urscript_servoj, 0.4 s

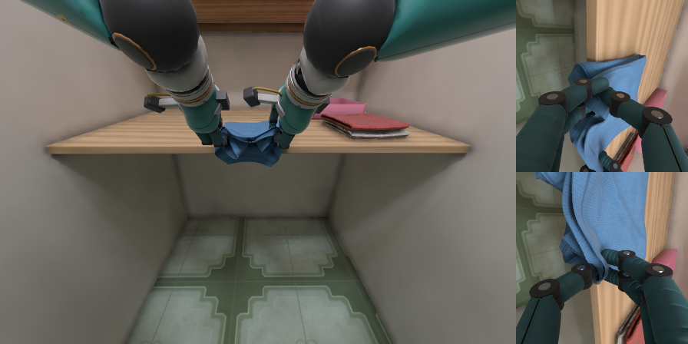R joints 101 49 -87 119 23 -74 102, 573 -27 847, 78 18 -61, 61 2 79, 0, tips 0 -8 145, 12 6 146, -12 6 145. L joints 113 54 -102 124 -152 79 115, 565 102 848, 78 1 -62, 62 2 78, 0, tips 0 5 144, 12 -1 146, -12 -7 146. Torso joints 397. Base. Head 2 28. Camera 189 3 951, 88 3 -47, 3 -100 0
servoj([1.7666, 0.8540, -1.5212, 2.0694, 0.4053, -1.2992, 1.7841]) # right
rq_move(255) # right
set_thumb([0.000, -0.008, 0.145]) # right
set_index([0.012, 0.006, 0.146]) # right
set_middle([-0.012, 0.006, 0.145]) # right
servoj([1.9669, 0.9412, -1.7782, 2.1599, -2.6504, 1.3812, 2.0003]) # left
rq_move(255) # left
set_thumb([0.000, 0.005, 0.144]) # left
set_index([0.012, -0.001, 0.146]) # left
set_middle([-0.012, -0.007, 0.146]) # left
set_torso([0.397])
set_base([0.000, 0.000, 0.0000])
set_head([0.0344, 0.4886])

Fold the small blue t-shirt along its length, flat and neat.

servoj([1.7815, 0.8560, -1.5082, 2.0297, 0.4338, -1.2670, 1.7550]) # right
set_thumb([0.000, 0.004, 0.139]) # right
set_index([0.012, -0.001, 0.143]) # right
set_middle([-0.012, -0.001, 0.142]) # right
servoj([1.9837, 0.9584, -1.7748, 2.1274, -2.6308, 1.3402, 1.9703]) # left
set_thumb([0.000, -0.006, 0.139]) # left
set_index([0.012, 0.007, 0.142]) # left
set_middle([-0.012, 0.002, 0.142]) # left
set_head([0.0330, 0.4888])
